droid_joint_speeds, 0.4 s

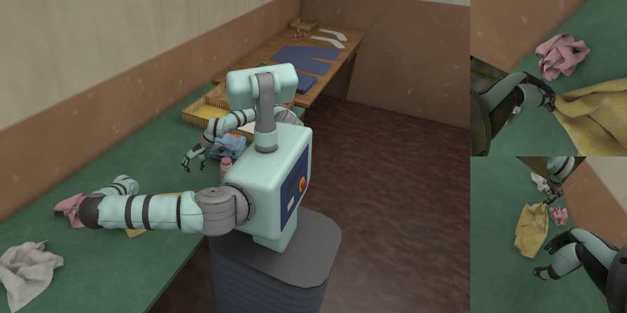R joints 47 66 -48 137 74 -77 58, 386 -135 151, 0 0 -100, 73 68 0, 40, tips 13 13 105, 18 65 105, 3 65 105. L joints 84 46 -99 92 67 -77 129, 570 176 55, -1 0 -100, -92 -39 0, 0, tips 14 -47 102, 19 -55 105, 4 -30 100. Torso joints 253. Base. Camera -245 737 1016, 37 -71 -60, -88 -47 2

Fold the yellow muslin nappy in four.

[-0.01, -0.12, -0.07, 0.00, -0.11, -0.07, 0.09, 0.51, 0.000, 0.000, 0.000, 0.000, 0.000, 0.000, 0.000, 0.000, 0.000, -0.09, -0.04, 0.00, -0.14, -0.10, 0.12, -0.07, 1.00, 0.000, 0.000, 0.000, 0.000, 0.000, 0.000, 0.000, 0.000, 0.000, 0.000, 0.000, 0.000, 0.000]
